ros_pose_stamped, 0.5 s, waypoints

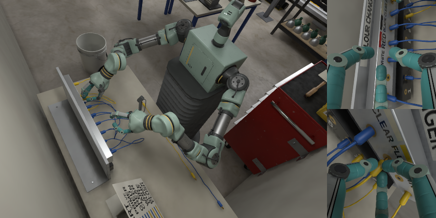R 656 -156 196, 70 2 -71, 38 -86 35, 11, tips 0 -15 146, 8 5 144, -14 9 147. L 610 73 295, 53 -69 -50, -85 -42 -32, 27, tips 0 22 146, 19 -10 147, -18 -11 147. Base. Camera 786 430 1018, -44 -35 -83, -81 55 20
right_pose: {position: {x: 0.6557, y: -0.1560, z: 0.1964}, orientation: {x: 0.890, y: 0.251, z: 0.369, w: 0.094}}
right_gripper: {position: 0.0114}
right_thumb: {thumb_x: 0.0000, thumb_y: -0.0150, thumb_z: 0.1459}
right_index: {index_x: 0.0084, index_y: 0.0048, index_z: 0.1441}
right_middle: {middle_x: -0.0139, middle_y: 0.0090, middle_z: 0.1467}
left_pose: {position: {x: 0.6102, y: 0.0727, z: 0.2948}, orientation: {x: 0.691, y: -0.521, z: 0.482, w: 0.135}}
left_gripper: {position: 0.0266}
left_thumb: {thumb_x: 0.0000, thumb_y: 0.0216, thumb_z: 0.1463}
left_index: {index_x: 0.0185, index_y: -0.0103, index_z: 0.1467}
left_middle: {middle_x: -0.0182, middle_y: -0.0109, middle_z: 0.1465}
base: {forward: 0.0000, left: 0.0000, turn_left: 0.000}

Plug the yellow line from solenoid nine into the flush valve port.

right_pose: {position: {x: 0.6557, y: -0.1560, z: 0.1964}, orientation: {x: 0.890, y: 0.250, z: 0.368, w: 0.096}}
right_gripper: {position: 0.0291}
right_thumb: {thumb_x: 0.0000, thumb_y: -0.0224, thumb_z: 0.1459}
right_index: {index_x: 0.0186, index_y: 0.0108, index_z: 0.1462}
right_middle: {middle_x: -0.0202, middle_y: 0.0120, middle_z: 0.1467}
left_pose: {position: {x: 0.6102, y: 0.0722, z: 0.2950}, orientation: {x: 0.690, y: -0.523, z: 0.484, w: 0.128}}
left_gripper: {position: 0.0277}
left_thumb: {thumb_x: 0.0000, thumb_y: 0.0215, thumb_z: 0.1463}
left_index: {index_x: 0.0186, index_y: -0.0104, index_z: 0.1463}
left_middle: {middle_x: -0.0181, middle_y: -0.0110, middle_z: 0.1465}
base: {forward: 0.0001, left: 0.0006, turn_left: 0.000}
